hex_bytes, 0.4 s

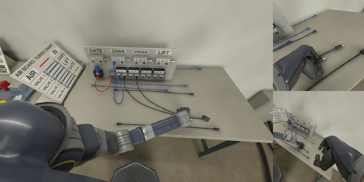R 572 243 49, -40 90 19, -13 -26 96, 10, tips 17 29 106, 18 64 108, 6 44 74, -10 40 66, -21 39 59. L 335 663 313, 37 93 -10, -25 0 -97, 7, tips 18 -31 106, 18 -63 107, 7 -43 74, -10 -40 66, -21 -39 59. Base. Head 24 50. Camera 1514, 0 77 64, 100 0 0

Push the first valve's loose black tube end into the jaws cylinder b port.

800800800800800800E6E8008008008008008008008008008008008008008008007EB869850800800800EC7800800800800800800800800800800800800800800800800800800800800
